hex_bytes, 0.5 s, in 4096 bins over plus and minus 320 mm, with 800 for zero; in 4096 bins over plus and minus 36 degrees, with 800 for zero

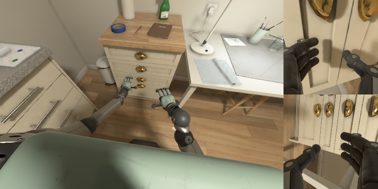R 123 511 340, -19 50 85, -10 -87 49, 40, tips 0 -30 145, 23 28 146, 0 28 147, -23 28 147. L -122 726 651, 15 35 93, -6 94 -34, 46, tips 0 32 144, 23 -32 146, 0 -32 147, -23 -31 147. Base. Head 8 56. Camera 1202, 0 83 56, 100 0 0

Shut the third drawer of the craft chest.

800800800800800800AEA8008008008008008008008008008008008007FD84B5D380E7FF8055F080084D8018007C28018007C08018007BD801800800800800800
